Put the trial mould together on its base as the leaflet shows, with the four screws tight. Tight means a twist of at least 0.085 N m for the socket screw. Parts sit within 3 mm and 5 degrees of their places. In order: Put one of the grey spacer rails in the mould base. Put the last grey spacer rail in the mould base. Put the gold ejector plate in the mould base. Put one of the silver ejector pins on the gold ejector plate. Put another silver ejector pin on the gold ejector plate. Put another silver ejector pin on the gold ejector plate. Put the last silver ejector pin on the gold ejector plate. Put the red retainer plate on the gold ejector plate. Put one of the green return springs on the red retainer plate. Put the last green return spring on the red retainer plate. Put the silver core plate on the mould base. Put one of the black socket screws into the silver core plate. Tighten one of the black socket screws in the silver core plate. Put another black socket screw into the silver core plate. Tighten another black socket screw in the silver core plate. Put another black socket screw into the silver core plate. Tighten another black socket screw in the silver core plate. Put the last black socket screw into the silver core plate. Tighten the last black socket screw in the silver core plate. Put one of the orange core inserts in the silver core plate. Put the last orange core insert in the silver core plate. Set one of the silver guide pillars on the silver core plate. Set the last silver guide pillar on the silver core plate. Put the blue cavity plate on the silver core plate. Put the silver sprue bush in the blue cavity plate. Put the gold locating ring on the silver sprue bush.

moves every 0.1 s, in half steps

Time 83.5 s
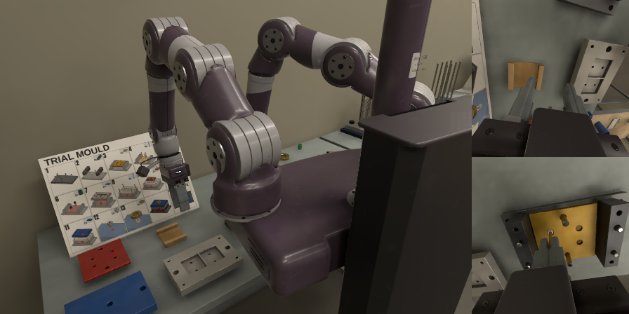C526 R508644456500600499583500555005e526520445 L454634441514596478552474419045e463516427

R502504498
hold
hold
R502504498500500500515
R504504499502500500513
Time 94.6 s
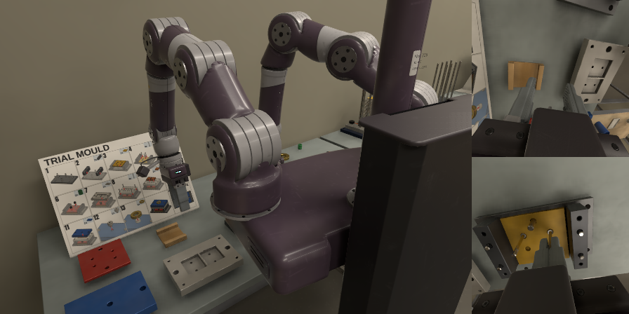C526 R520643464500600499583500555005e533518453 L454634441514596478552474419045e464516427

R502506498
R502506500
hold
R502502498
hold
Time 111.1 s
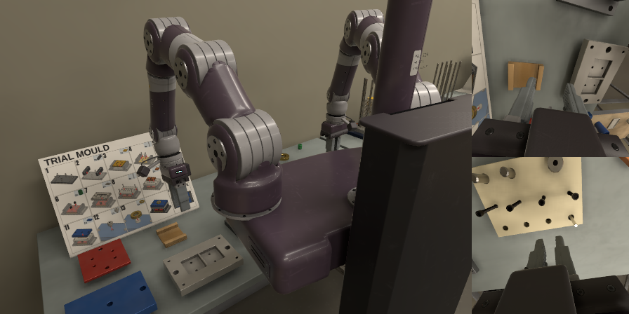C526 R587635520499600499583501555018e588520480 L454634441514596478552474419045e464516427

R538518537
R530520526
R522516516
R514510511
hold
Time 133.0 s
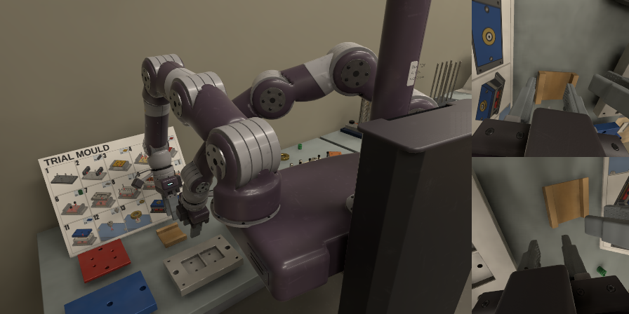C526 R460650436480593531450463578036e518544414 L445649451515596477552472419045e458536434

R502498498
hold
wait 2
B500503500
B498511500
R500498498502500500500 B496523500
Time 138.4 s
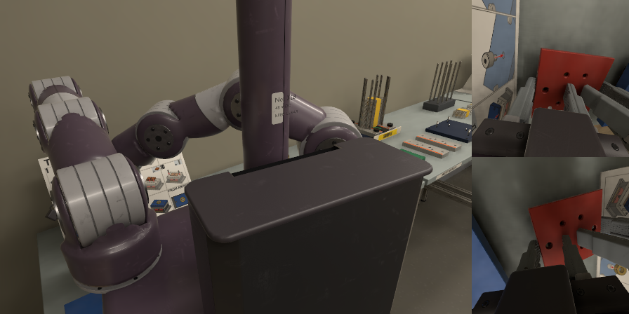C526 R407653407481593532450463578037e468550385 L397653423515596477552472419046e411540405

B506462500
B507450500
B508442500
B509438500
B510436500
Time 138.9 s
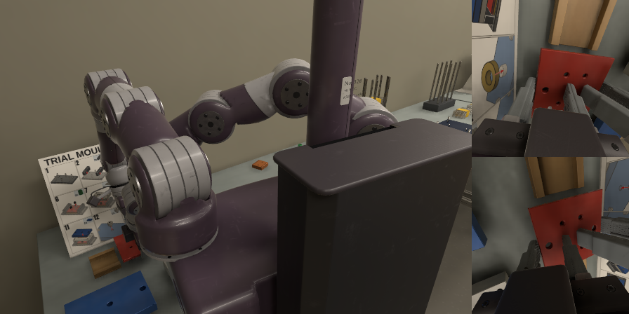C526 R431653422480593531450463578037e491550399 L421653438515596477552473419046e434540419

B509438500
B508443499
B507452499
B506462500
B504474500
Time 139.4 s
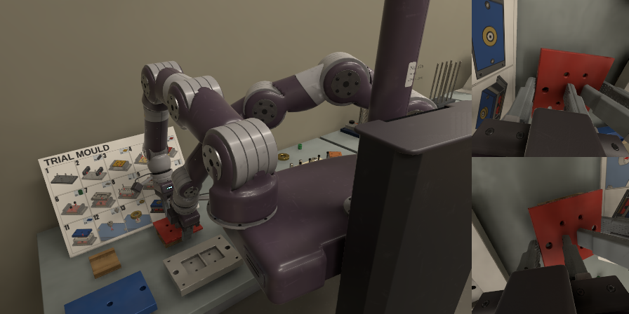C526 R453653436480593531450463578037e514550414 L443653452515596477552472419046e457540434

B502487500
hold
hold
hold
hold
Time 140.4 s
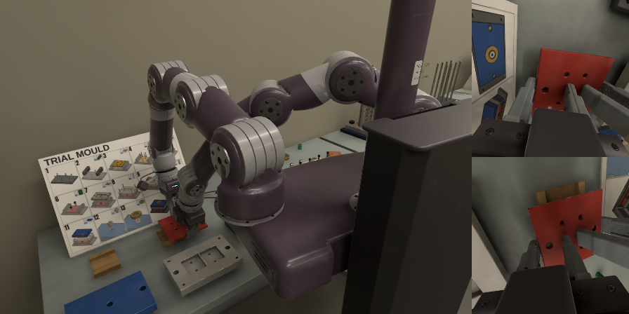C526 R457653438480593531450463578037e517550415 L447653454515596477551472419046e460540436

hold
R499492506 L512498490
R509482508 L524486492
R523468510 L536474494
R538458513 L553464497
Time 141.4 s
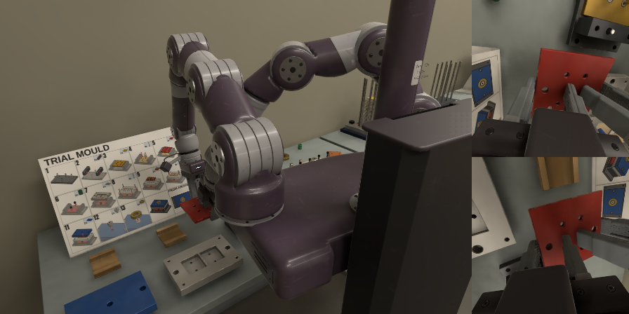C526 R477638442480593531450463578037e531529417 L468639457514596477552473419046e474524437

R582474518 L596476499
R584488519 L598490499494500497500
R584494517 L596500499
R584494517 L595500500
R580494516 L593500500
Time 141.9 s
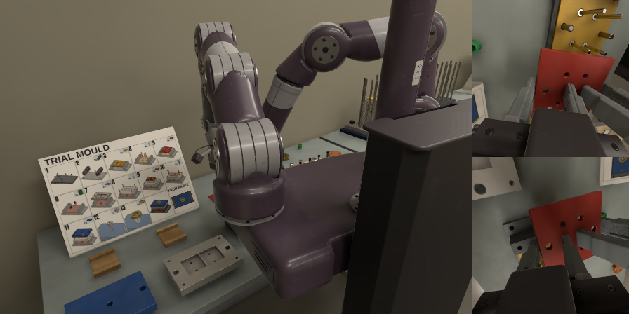C526 R500635445479593531450463578037e547522419 L491636461514596477552473419046e489520440

R578496516e557490502 L589500501
R572496517504502501500 L585500501496500497500
R562496515e542492503 L575498499e528504503
R551496513 L560498496
R537496511e526494501 L546500494
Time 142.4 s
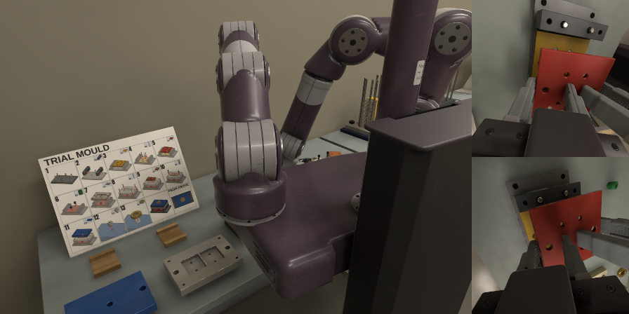C526 R519635448479593531451463578037e560520419 L510636463514596477552473419046e502521441

R519496507 L528500491
hold
hold
hold
R493500503506500503500 L502504490
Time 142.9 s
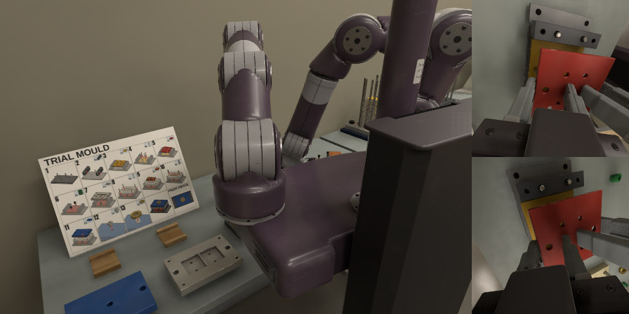C526 R522635448480593531450463578037e562519419 L512636464515596477552473419046e504521442

R491506505 L502510490498500500500
R491508505 L502512490
R493504505 L504508490
R493500505 L504504490
hold
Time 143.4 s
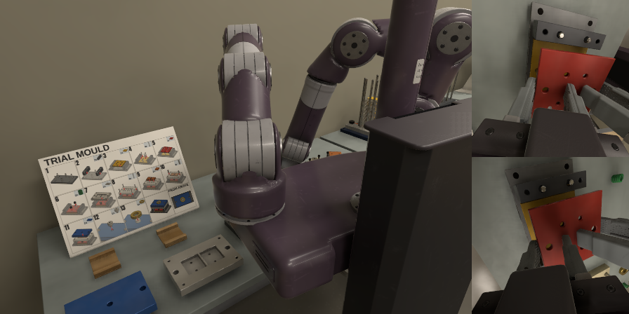C526 R522638448480592532450462578037e560521419 L512638464514596477552473419046e504522442

hold
hold
R493496503 L504502489
R493498503504500503500 L504504489
R493500503 L504506489
R493502503 L504506489
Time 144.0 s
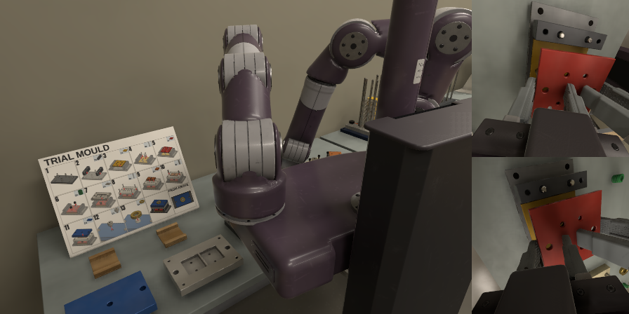C526 R522638448479592533451461578037e560522419 L512639464514596477552473419046e504523443

R493502503 L504506489
R495502505 L504506490
R495504505 L504508490
R495504503 L504508489
hold
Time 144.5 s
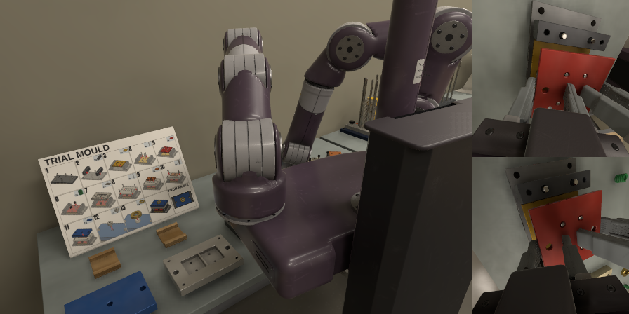C526 R522641448479592533451461578037e558523420 L512641464514596477552473419046e504525443

R493498503
L504500490
hold
hold
R495502505 L504506490
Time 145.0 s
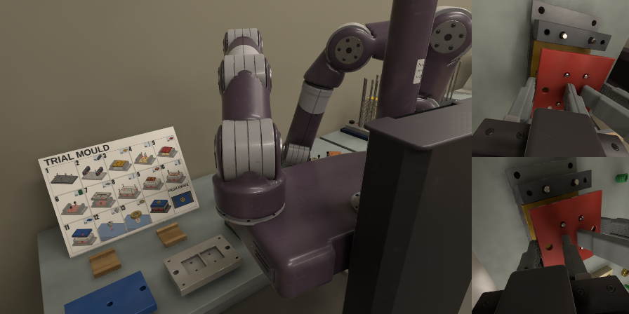C526 R522641448479592533451461578037e558523420 L512641464514596477552473419046e504525443

R495510505 L504514490
R495514505 L504520489
R493514505 L502520488
R493510505 L502516488
R495506505 L504510489
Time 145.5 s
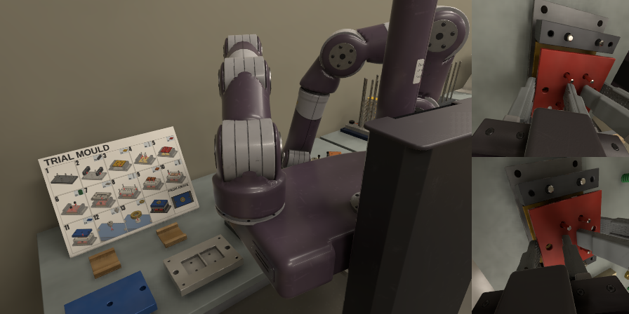C526 R522645448479592532450462578037e556526421 L512645464514596478552473419046e503528445

R495504505 L504508489
R493506505 L504508489
R493508505 L504510487
R493508505 L504512487
R493504505 L504508487
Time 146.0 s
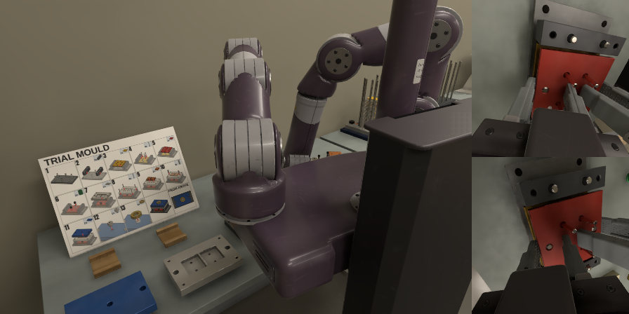C526 R522648448479592532450462578037e554529422 L512648464514596478552474419046e503530445

L504504487496500499500
hold
hold
R493504503 L504508489
R493512503 L504516489
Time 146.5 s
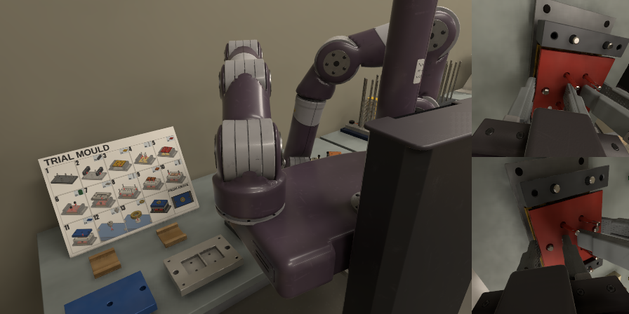C526 R522650448479592533451461578037e553530422 L512650464514596478552474419046e504531446

R493514503 L504520489
R493512503 L504518489
R493508505 L504514489
R495506505 L504510489
hold
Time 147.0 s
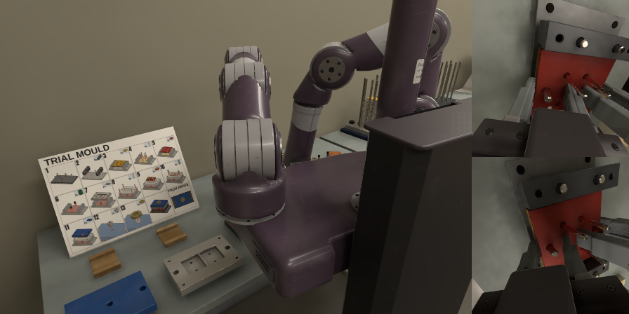C526 R522653448479592533451461578037e551533422 L512653464514596478552474419046e504535447

hold
R495502503e489504502 L504502490e500504498
R498504500 L501504492498500500500
R500506500502500500500 L501504494
R502508498500500500500e493506505 L503502496
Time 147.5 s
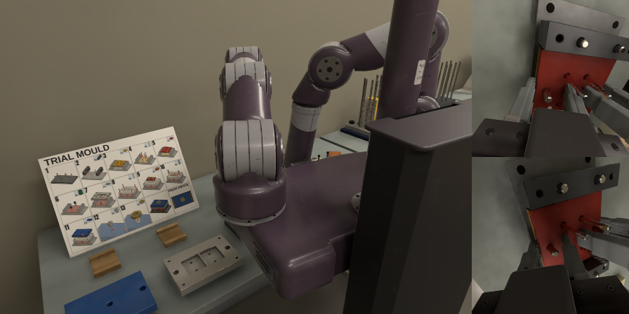C526 R522653448479592533451461578036e550533423 L512653464514597478552474418045e504535447

L500502498498500500500
R505508497e489504502 L500504500e500504500
hold
hold
L500502498500500500500
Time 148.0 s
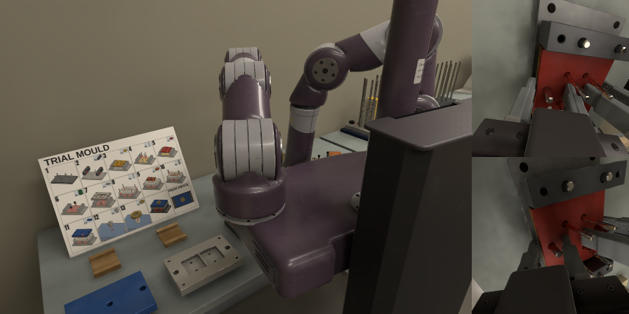C526 R522654448479592533451461578036e548533423 L512654464514597478552474419045e504536447

hold
L502498498
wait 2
L500498498
hold
L499498496
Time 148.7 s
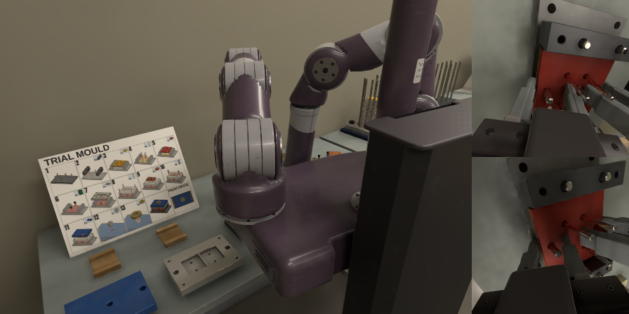C526 R522654448479592533451461578036e548533423 L512654464514597478552474419045e504536447

hold
hold
hold
R500496498500500500507e491496503 L500498498500500500507e500502498
R500490498 L500492498
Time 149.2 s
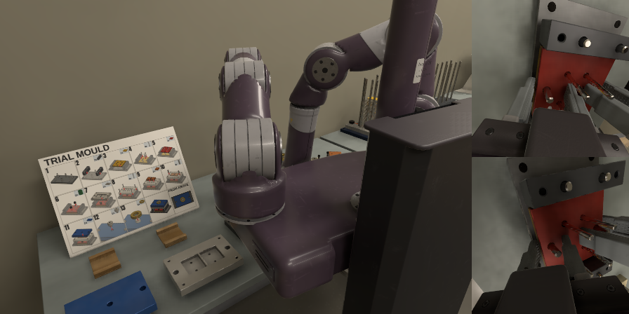C526 R522654448479592533451461578043e548533424 L512654464514597478552474419052e503536446

R500472498 L500472500
R500450500 L502450500
R502440498 L502438500
R502440498 L502438498
R500442498 L503438496
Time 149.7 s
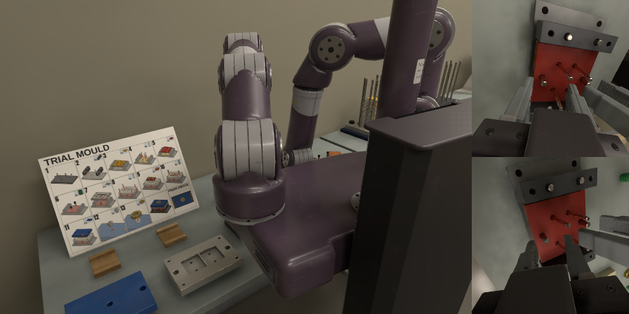C526 R522642448479592533451461578043e551522423 L512642464514597479552474418052e503526443

R498446498 L502442498
R500466498 L502464498
R500486498 L500486498
hold
hold
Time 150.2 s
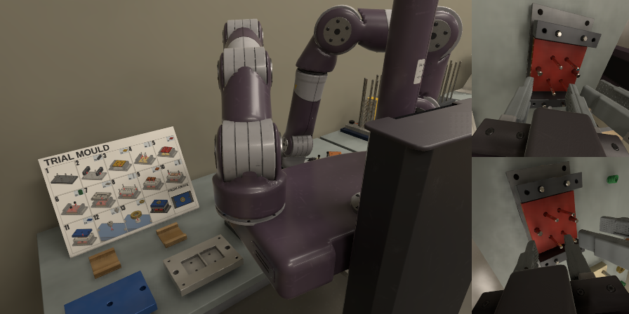C526 R522635448479592533451461578043e552515422 L512634464514597478552474419052e504520440

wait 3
R501500496
hold
hold
R500498498
hold
R507496507500506498497 L498498502500496500488
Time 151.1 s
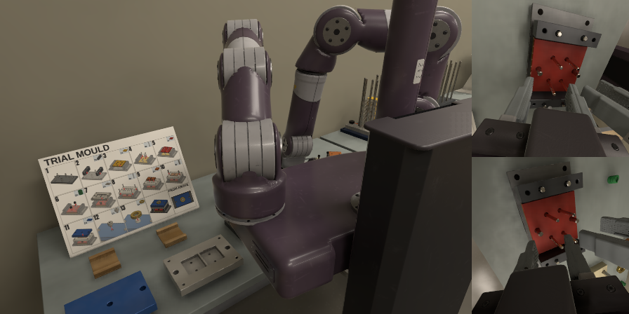C526 R522635447479592533451461578043e552515422 L512634464514597478552474419052e504520440

R521492522499516496507 L491498506502490502500
R531488534497524493500 L484500511502486502500
R532486536495526493500 L481500513501484504500
R532486536495526491500 L482500511501484504500
R534486536497526491500 L482498511501484504500
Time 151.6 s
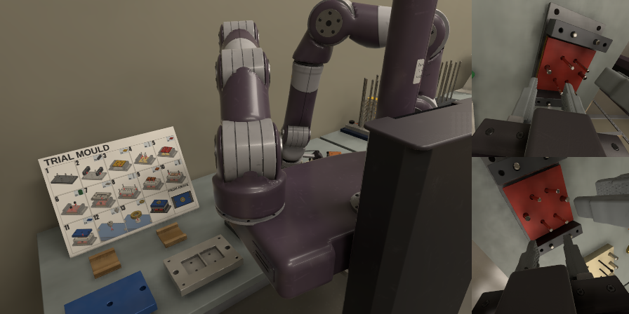C526 R529632455490594532465466587040e550511428 L508634467514597480562476425040e501520441

R538490537497530491500 L482498511501484504500
R543492542494534491500 L480498513503482505500
R546494549490536488500 L480500513503480505500
R546496551490536488500 L477500514503480505500
R546496551492536490500 L477500514501480504500
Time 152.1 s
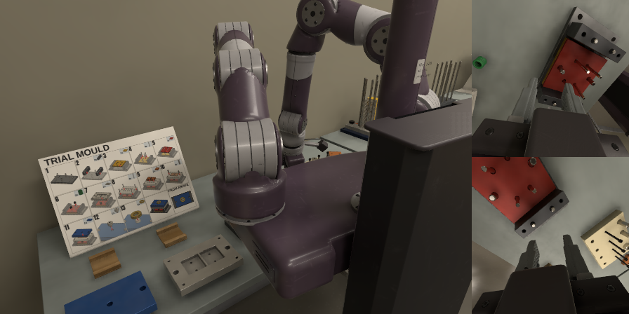C526 R540630467507596525490475596040e547507443 L502634471513598485574480436040e498521441

R548494549492534490500 L479498515501480504500
R548492549490534490500 L479498515501480504500
R549494547490536488500 L479498515503480505500
R545496546493536493500 L477498516503480505500
R542498548498534502500 L477500514503482505500
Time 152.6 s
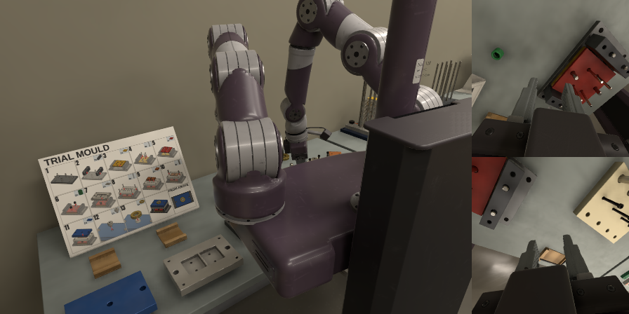C526 R552629481521597512519484597040e552506458 L496635476512599489586484451040e494522441

R544500550499534506500 L477500514501482504500
R544500552501532506500 L479500515501480506500
R543500554503532507500 L479498515503480507500
R541498554503532507500 L480498513503482505500
R539498554501534506500 L479496515503482505500
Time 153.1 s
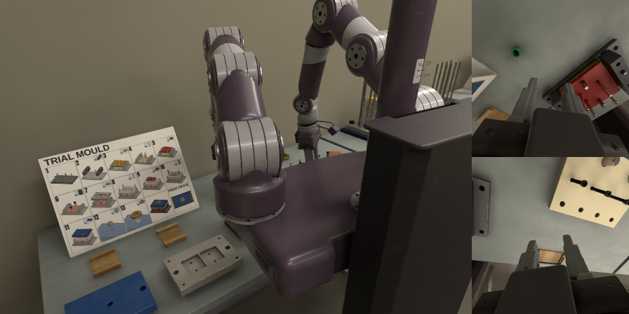C526 R563630495518598506548487587040e564508467 L491635480509599492593488466040e492523442

R539496554501534506500 L479498515501480504500
R540498552501532506500 L479498515501480504500
R541498554503532509500 L478500512501480504500
R543500556505532509500 L477500514503482505500
R546502561508532510500 L478500512503482505500
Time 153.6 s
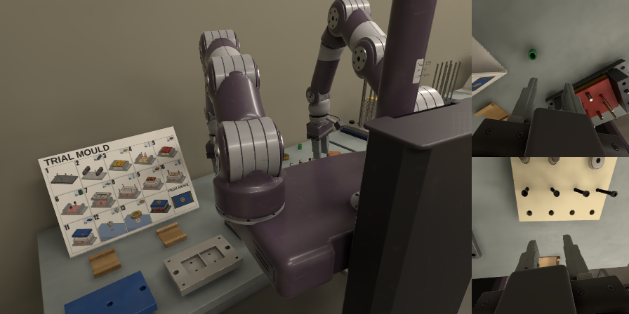C526 R574630510511599502573491568040e575512474 L485635484507600495598492483040e489525442

R548504563510530510500 L478498512503482505500
R549506566512530510500 L477498514503480505500
R549508566514530511500 L477498514501480504500
R547508567514530511500 L477498514501480504500
R547506567512530510500 L477498514503482505500
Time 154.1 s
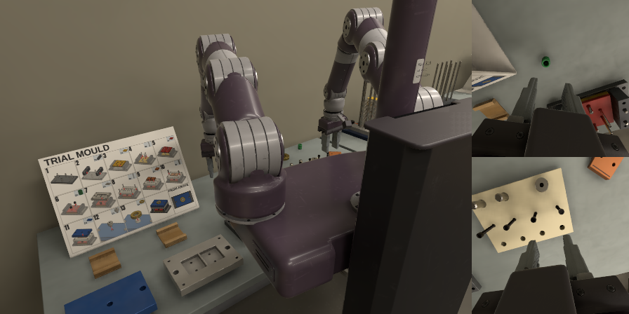C526 R587632527503600510589493544040e587519480 L479635489504600497600496501040e487527443

R547504565512530510500 L477498514503482505500
R547504565512530512500 L477498514503482505500
R547504567514530513500 L478498512501480504500
R538504551511524508500 L482498509501484504500
R518502524
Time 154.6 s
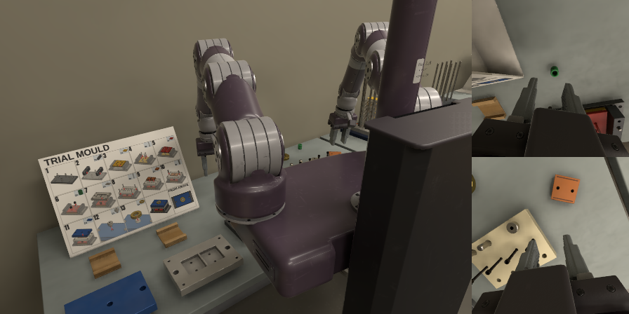C526 R598634543496598518598500521040e597528484 L474635492500600499599500517040e485530444

hold
hold
R496496497502500500500
hold
R500498498
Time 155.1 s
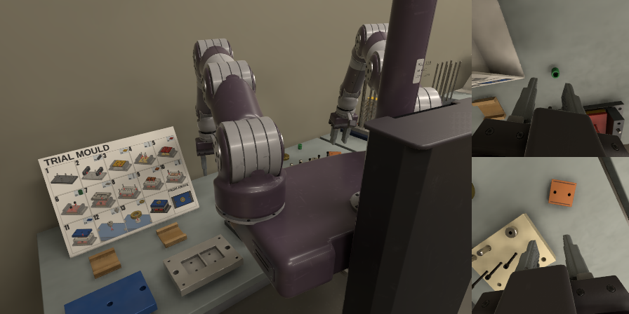C526 R599634545496598520598500518040e597529484 L473635493499600500598501518040e485530444

hold
B500497503
B501488512
B502475525
B502463539
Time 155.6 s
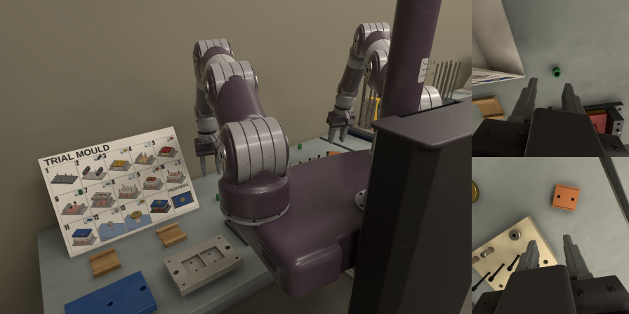C526 R597633549496598520598500521040e597529488 L472635492500600500598500522040e488530444

B503453549
B505444557
B506439561
B506439563
B505441561
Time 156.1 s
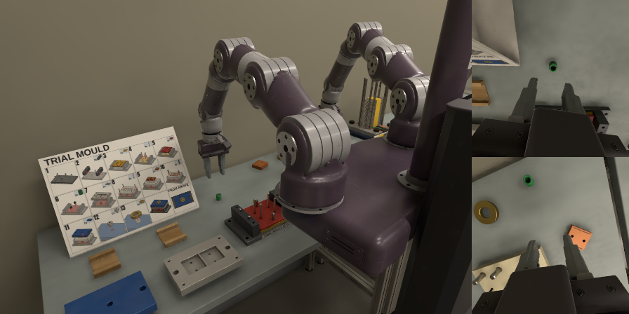C526 R587634570491598518591500541040e598529510 L476635489499600500591501541040e500530444

B505445557
B504454547
B503465537
B501477524
B501490511
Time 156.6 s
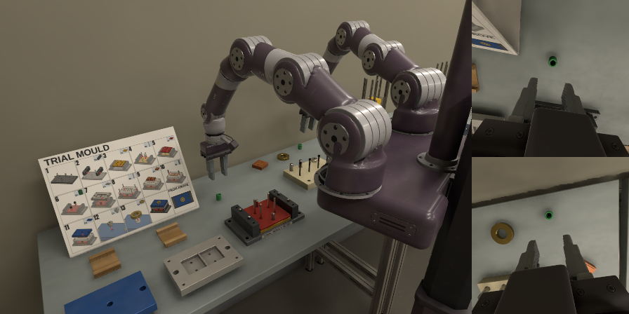C526 R575634584489598517584500555040e596528526 L479635487500600499584501555040e508530446

hold
hold
hold
hold
hold
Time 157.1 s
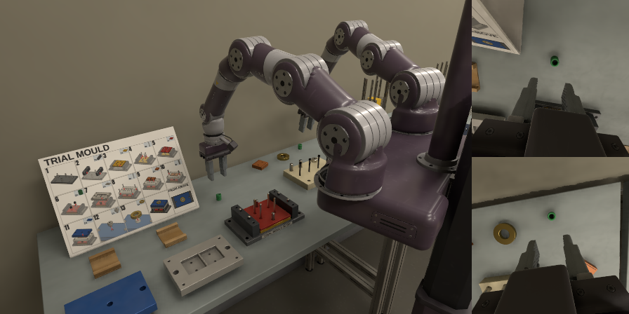C526 R574634584489598517583500555040e595529527 L478635486500600500583500555040e509529446

hold
hold
hold
R495520505502500500496 L500522502500500500496
R493544517504500503500 L499544508
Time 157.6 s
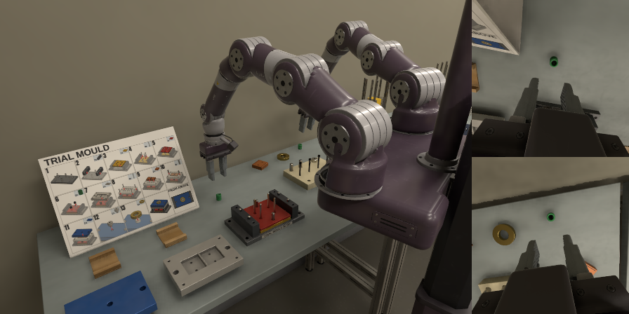C526 R574634584489598517583500555040e595530527 L478635487500600500583501555037e509531446

R490556521504498503500 L498556510
R490554521506498503500 L498554510502498500500
R489554518506498503500 L499554508
R489554516506500503500 L499554504
R492546511 L500548502
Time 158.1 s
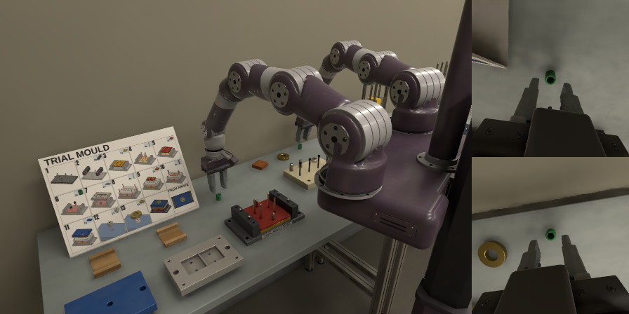C526 R571651590486597520583500556036e594546531 L477651490500600499583500556036e507545450

R495536505 L500540498
R498532502 L498534498
R500530500 L498532498
R500518498 L500520498
hold
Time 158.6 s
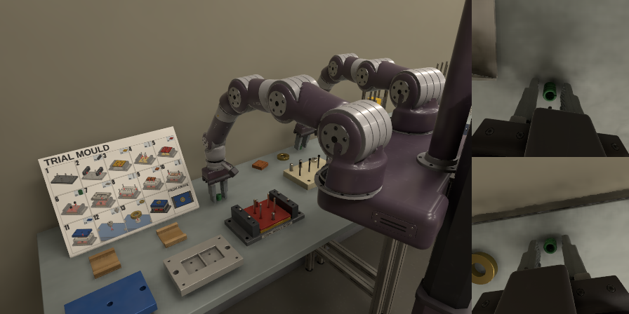C526 R570659592486597521583500556036e594555531 L477660490500600500583500556036e506553450

hold
hold
L501498496
hold
R499496496 L499498496
hold
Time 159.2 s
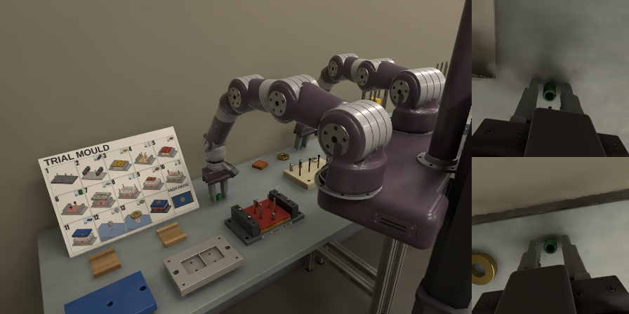C526 R570659592486597521583500556036e594555531 L477660490500600500583500556036e506553450

L501498496
hold
hold
R500496498500500500497 L501498496500500500497
hold
L501498496500500500497
